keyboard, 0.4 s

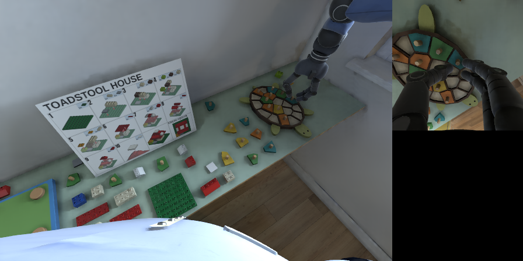R 447 548 583, 0 100 -1, 94 0 -33, 18, tips 0 -21 176, 15 19 178, -15 19 178. Base. Camera 609, 0 82 58, 100 1 0

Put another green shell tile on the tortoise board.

> r28 w1
